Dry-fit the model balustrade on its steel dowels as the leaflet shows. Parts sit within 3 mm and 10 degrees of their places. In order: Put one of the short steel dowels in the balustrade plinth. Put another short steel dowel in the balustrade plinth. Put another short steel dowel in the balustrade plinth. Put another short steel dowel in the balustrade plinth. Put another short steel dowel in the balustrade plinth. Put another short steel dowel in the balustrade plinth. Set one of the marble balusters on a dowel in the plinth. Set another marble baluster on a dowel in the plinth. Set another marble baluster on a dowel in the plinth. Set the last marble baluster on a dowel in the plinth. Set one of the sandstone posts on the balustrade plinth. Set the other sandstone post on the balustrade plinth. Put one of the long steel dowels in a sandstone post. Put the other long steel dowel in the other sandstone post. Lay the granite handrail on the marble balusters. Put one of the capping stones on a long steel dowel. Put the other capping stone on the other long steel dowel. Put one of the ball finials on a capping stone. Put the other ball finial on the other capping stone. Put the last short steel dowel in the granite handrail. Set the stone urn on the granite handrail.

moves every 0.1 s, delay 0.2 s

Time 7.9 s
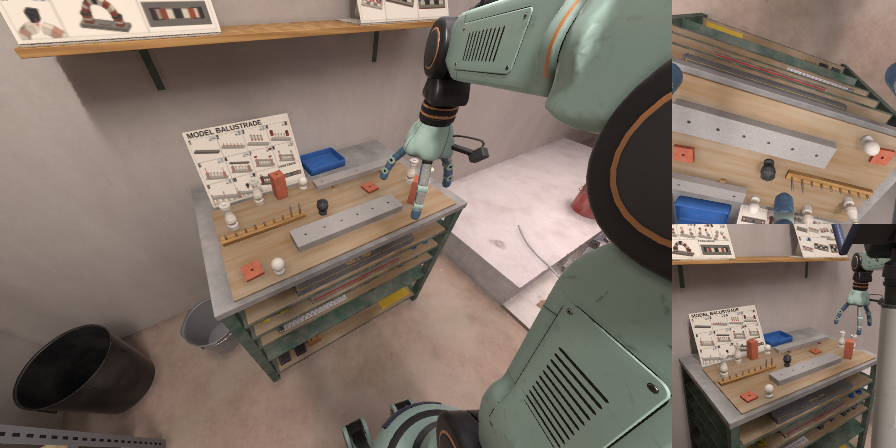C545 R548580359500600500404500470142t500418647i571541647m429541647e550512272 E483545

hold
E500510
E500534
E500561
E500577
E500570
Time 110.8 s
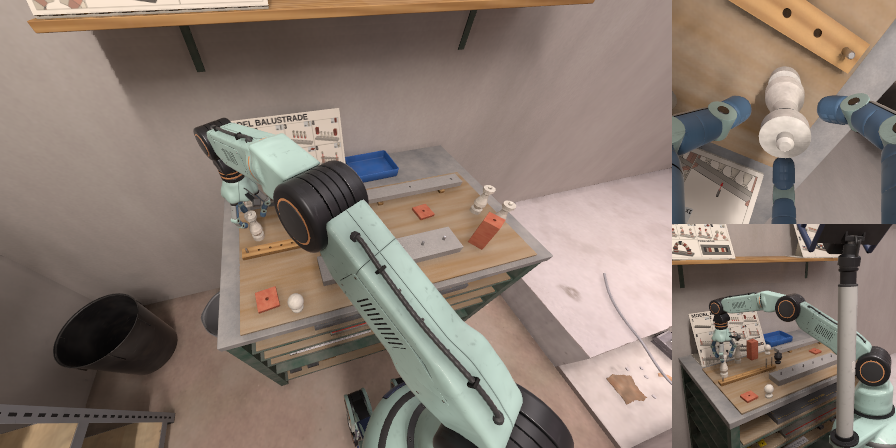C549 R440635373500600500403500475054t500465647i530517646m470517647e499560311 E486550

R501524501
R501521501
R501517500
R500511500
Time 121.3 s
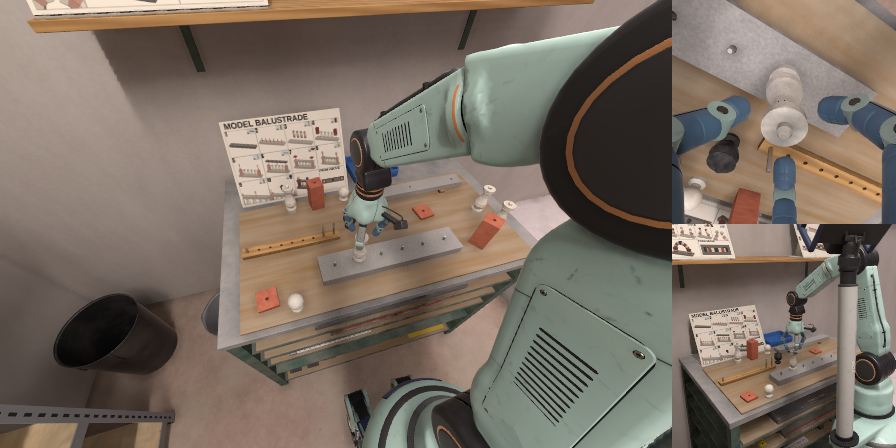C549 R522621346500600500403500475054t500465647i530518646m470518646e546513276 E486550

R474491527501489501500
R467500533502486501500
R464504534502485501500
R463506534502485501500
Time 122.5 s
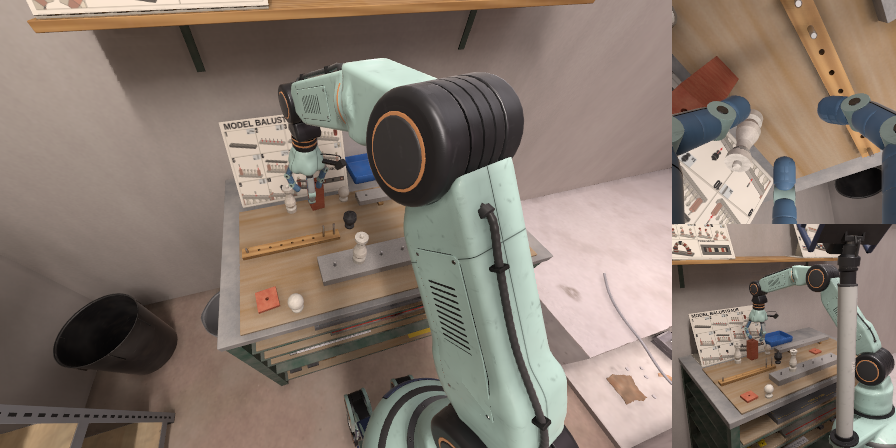C549 R481616385497600506432502427054t500465647i530518646m470518646e523538309 E486550

R469513535503489501500
R475518530503491501500
R481522522502494501500
R490523512
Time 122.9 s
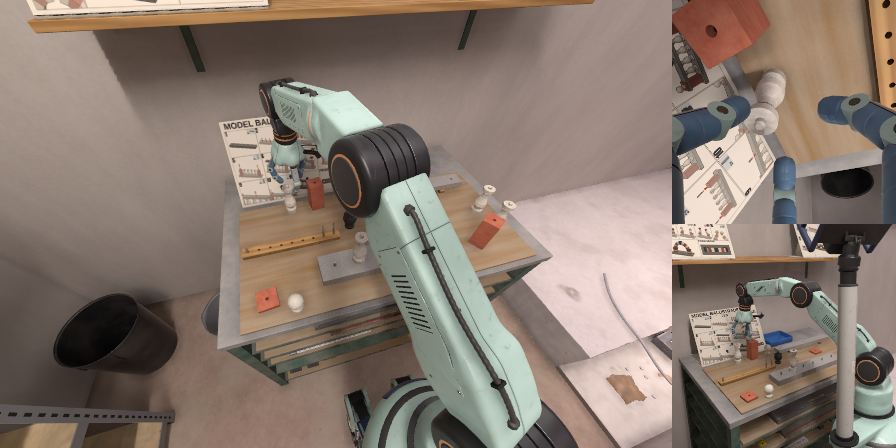C549 R469620398495599509443504418054t500465647i530518646m470518646e516553318 E486550

R497524504500499500500
R500524501
R500525501500500499500
R501525501499501499500
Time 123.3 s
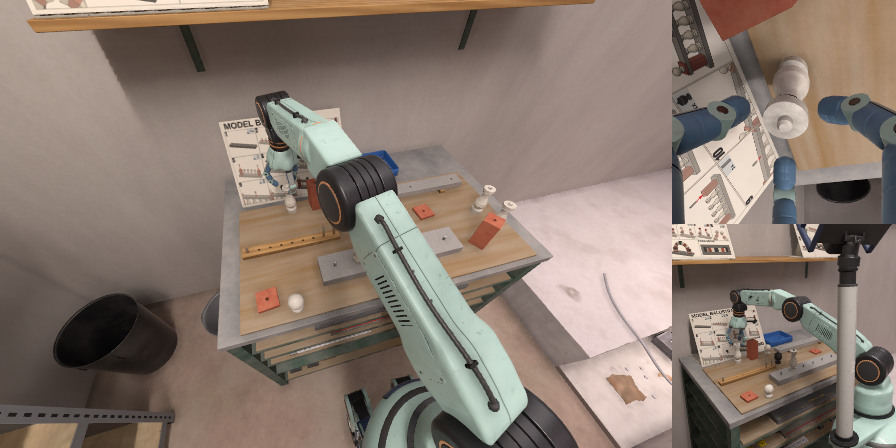C549 R464631404494599509448505415054t500465647i530518646m470518646e512567324 E486550

R501524501
R501523500499500500500
R500523500
R500518500
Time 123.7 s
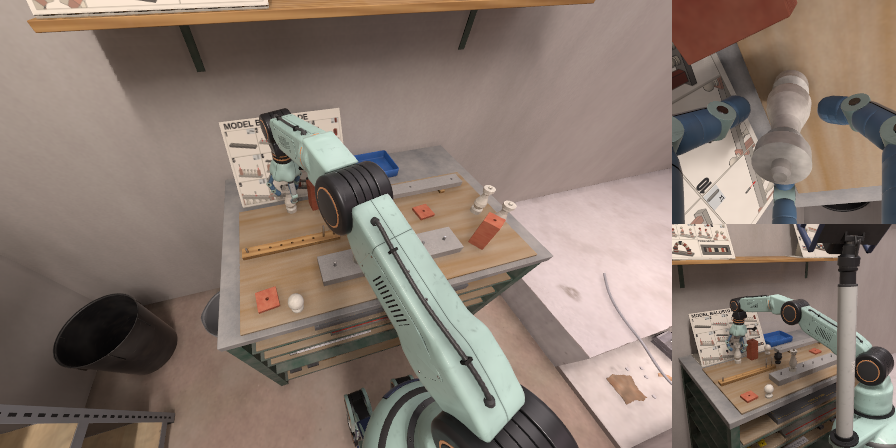C549 R464641405495600508448505415054t500465647i530518646m470518646e511570325 E486550

R500512500
R500505500
hold
hold
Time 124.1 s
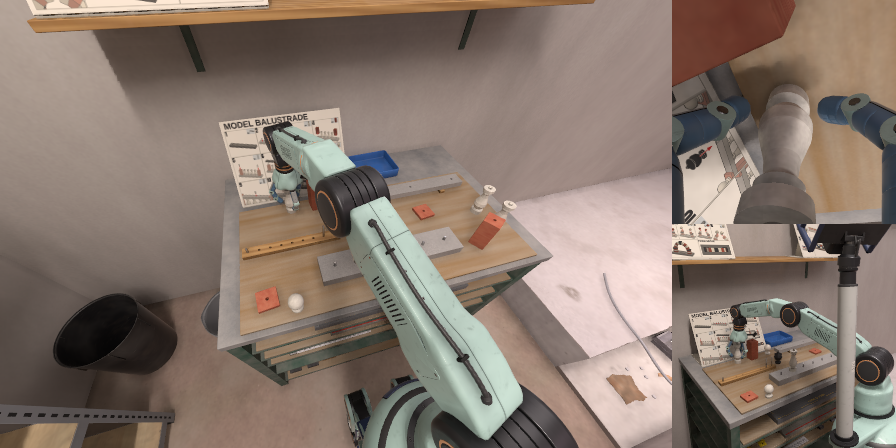C549 R464649404495600508448504415054t500465647i530518646m470518646e511573326 E486550

Rt500505500i497498500m503498500
hold
Rt500505500i497498500m503498500
Rt500505500i497498500m503498500
Rt500505500i497498500m503498500
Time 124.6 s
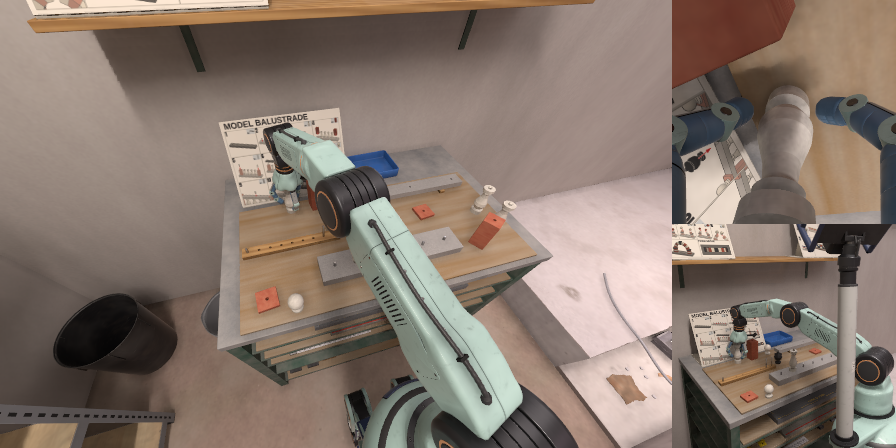C549 R464649405495600508448504415049t500468647i528517646m472517646e511573326 E486550

Rt500505500i497498500m503498500
Rt500505500i497498500m503498500
Rt500505500i497498500m503498500
Rt500499500i497498500m499500500
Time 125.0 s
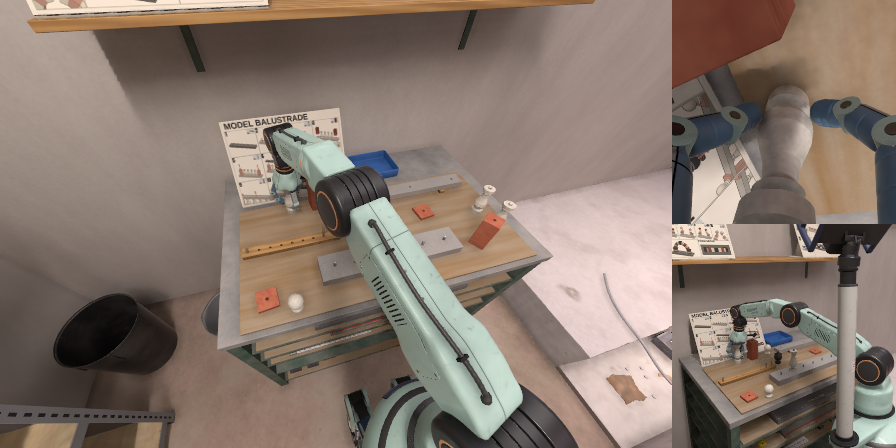C549 R464649405495600508448504415040t500474647i525514646m475515646e511573326 E486550

Ri496498500
Rt500504499i498499499m503498499
Rt500508498i494497498m508495498
Rt500507498i495497498m507496498
Rt500506498i494496498m507496498
Rt500506497i493496497m507495497
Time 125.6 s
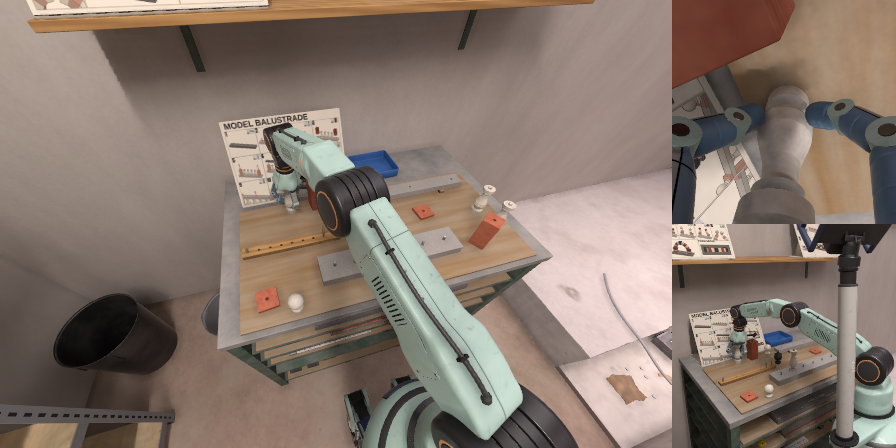C549 R464649405495600508448504415035t500477647i522513646m476514646e511573326 E486550

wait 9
Rt500507498i494497498m507496498
hold
hold
R500497500
R500493500
R501487497500500499500i493496497m509496497
R503482493t500507498i492495497m510495496
R506476487t500508497i491495496m511494495
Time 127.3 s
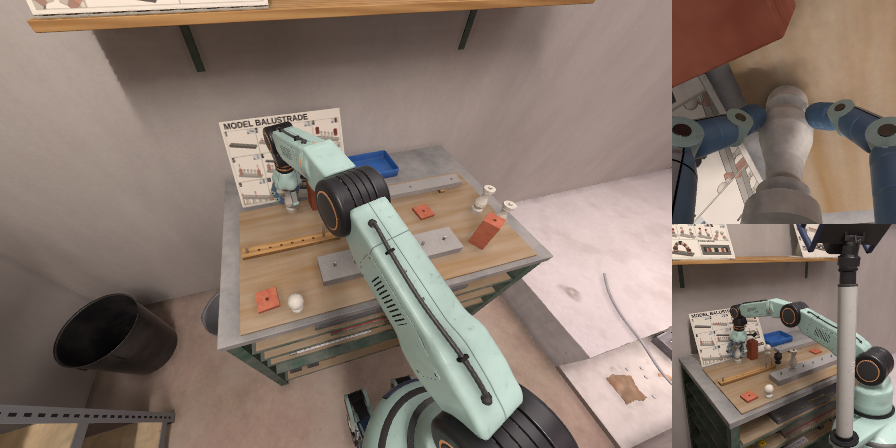C549 R464648404495600508448504415035t500477647i522513646m476514647e511572325 E486550

R510472481m511493495
R514469475
R519468472499501500500i490495496
R526471472499505500500
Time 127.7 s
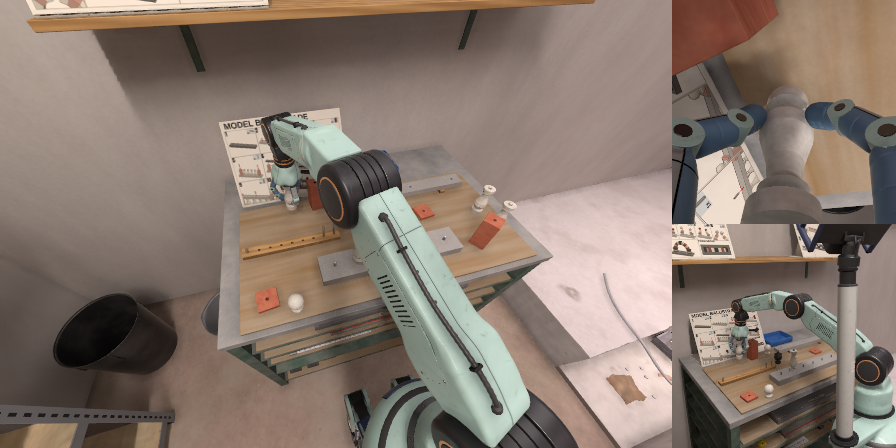C549 R467637398496600508448505415034t500478647i522513646m477515646e515554318 E486550

R533476475499509500500
R539482479499512500500
R543488482499514499500
R545492482499516499500
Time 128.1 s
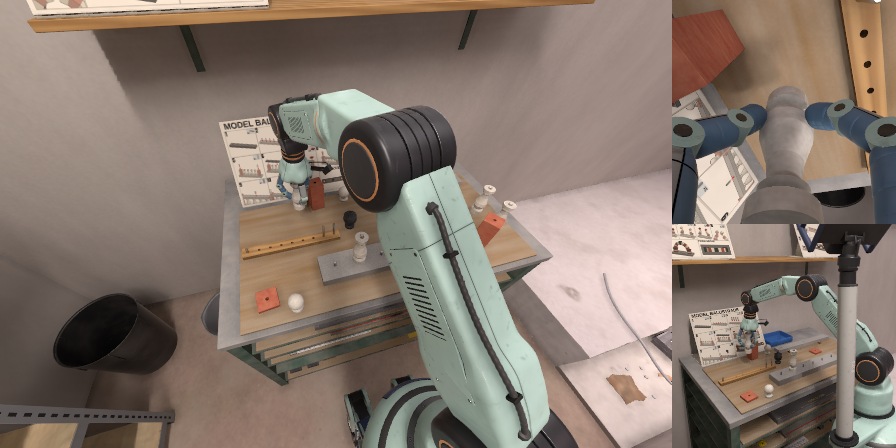C549 R478627388496600508442504419034t500478647i522513646m477514646e522540310 E486550

R545492482499516500500
R546491481499516500500
R545490482500515499500
R544490482500515499500
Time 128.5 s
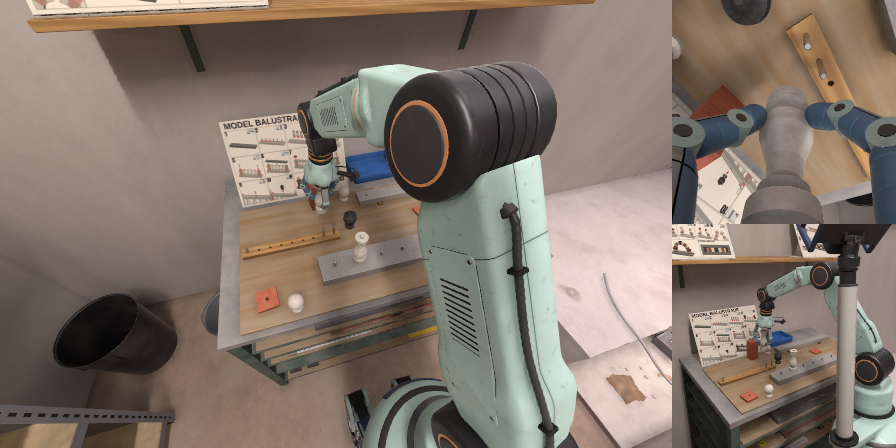C549 R499622378497600508423503436034t500478647i522513646m477514646e535525298 E486550

R543491481499515499500
R542494477499514499500
R539498473500513500500
R536500469500511500500
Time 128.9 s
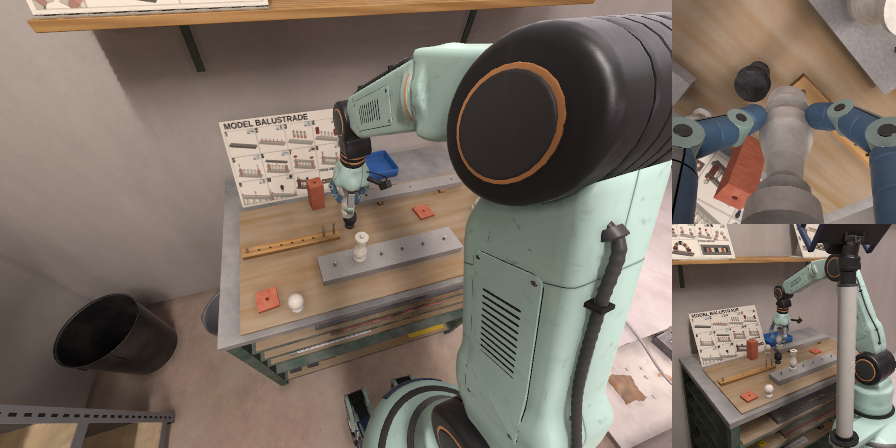C549 R518618370500600509411504455034t500478647i522513646m477514646e543518288 E486550

R533501467499510499500
R528505470499508499500
R522511475500506499500
R513517484
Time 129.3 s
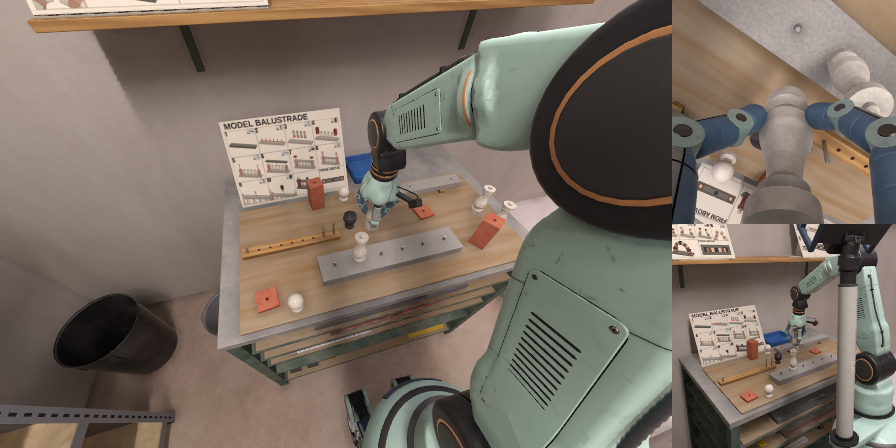C549 R532619358501600509405504469034t500478647i522513646m477514646e548514279 E486550

R505520493499502500500
R501521498499501500500
R500519501
R500518500
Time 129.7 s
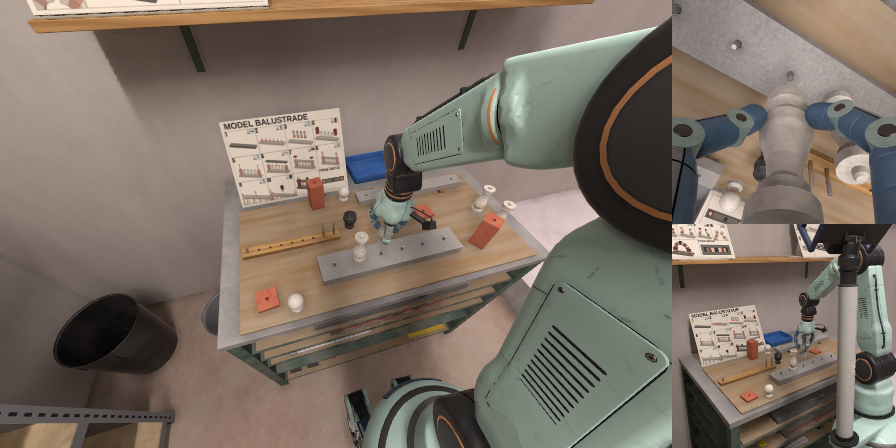C549 R538626351502600508403504475034t500478647i522513646m477514646e549513276 E486550

R501517500
R501513500
R500508500
R499504500
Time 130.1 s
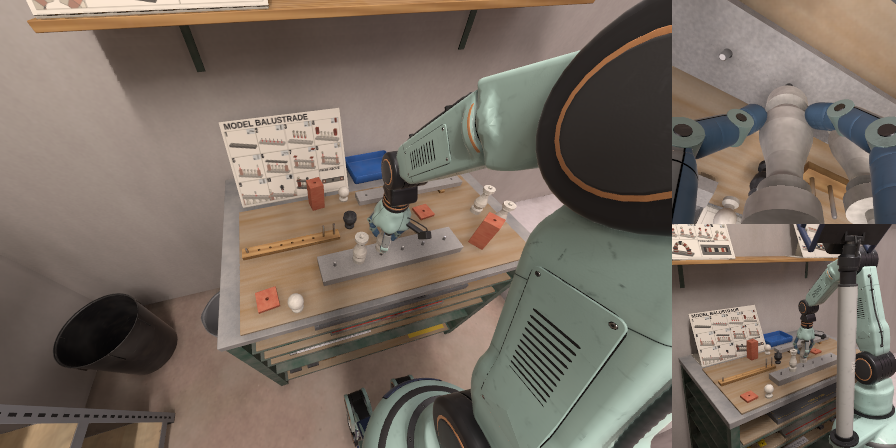C549 R539634351502600508403504475034t500478647i522513646m477514646e548514281 E486550

hold
R500499500
hold
hold
